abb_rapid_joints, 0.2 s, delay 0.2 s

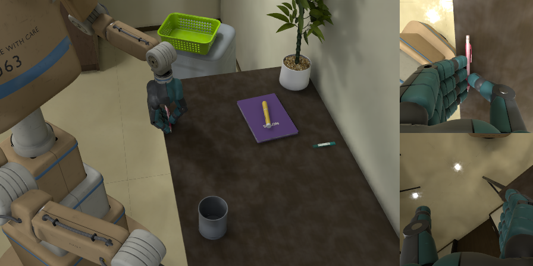R joints 51 13 51 14 -101 -84, 661 -242 172, 0 0 -100, 0 100 0, 156, tips 0 -96 181, 43 93 184, 14 93 184, -14 93 184, -43 93 184. L joints -26 28 120 27 -91 -128, 219 381 27, 1 0 -100, 71 71 1, 0, tips 0 17 180, 43 -9 183, 14 -9 183, -14 -9 183, -43 -8 183. Torso joints 607. Camera 980 -506 1155, -40 57 -72, 82 57 -1
T_ROB_R: MoveAbsJ [51.3,12.6,51.0,14.4,-100.6,-83.5], vmax, fine, tool0;
T_ROB_R: g_MoveTo 156.4;
T_ROB_R: Set_thumb [0.0,-95.8,180.6];
T_ROB_R: Set_index [42.7,92.9,183.7];
T_ROB_R: Set_middle [14.2,92.9,183.7];
T_ROB_R: Set_ring [-14.2,92.9,183.7];
T_ROB_R: Set_little [-42.7,92.9,183.7];
T_ROB_L: MoveAbsJ [-26.1,28.1,120.4,26.6,-91.1,-128.5], vmax, fine, tool0;
T_ROB_L: g_MoveTo 0.0;
T_ROB_L: Set_thumb [0.0,16.7,179.9];
T_ROB_L: Set_index [42.7,-8.5,183.4];
T_ROB_L: Set_middle [14.2,-8.5,183.4];
T_ROB_L: Set_ring [-14.2,-8.5,183.4];
T_ROB_L: Set_little [-42.7,-8.5,183.4];
Set_torso [606.8];

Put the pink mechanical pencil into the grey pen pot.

T_ROB_L: MoveAbsJ [-29.6,28.6,121.8,27.1,-89.3,-128.9], vmax, fine, tool0;
T_ROB_L: Set_thumb [0.0,11.7,178.5];
T_ROB_L: Set_index [42.7,-7.0,182.9];
T_ROB_L: Set_middle [14.2,-7.0,182.9];
T_ROB_L: Set_ring [-14.2,-7.0,182.9];
T_ROB_L: Set_little [-42.7,-7.0,182.9];
